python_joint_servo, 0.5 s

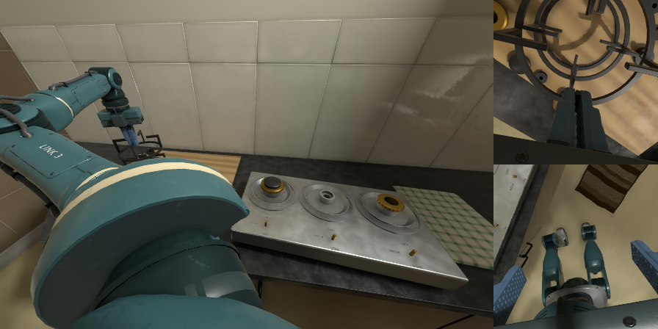R joints 140 21 -97 70 -48 115 -124, 403 -107 479, 0 0 -100, 0 -100 0, 110. L joints 74 130 -73 64 98 -98 14, -17 753 219, 0 0 -100, 98 -21 0, 4. Torso joints 407. Base. Head 60 34. Camera 73 77 493, 41 72 -56, 87 -50 0
right.servo_j([2.447, 0.362, -1.696, 1.226, -0.831, 2.006, -2.160])
right.gripper.move(0.110)
left.servo_j([1.284, 2.277, -1.275, 1.115, 1.707, -1.719, 0.239])
left.gripper.move(0.004)
torso.move(0.407)
base.move(0.000, 0.000, 0.000)
head.move(1.051, 0.599)

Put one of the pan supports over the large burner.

right.servo_j([2.447, 0.364, -1.696, 1.227, -0.831, 2.005, -2.160])
left.servo_j([1.300, 2.328, -1.243, 1.427, 1.738, -1.719, 0.420])
left.gripper.move(0.000)
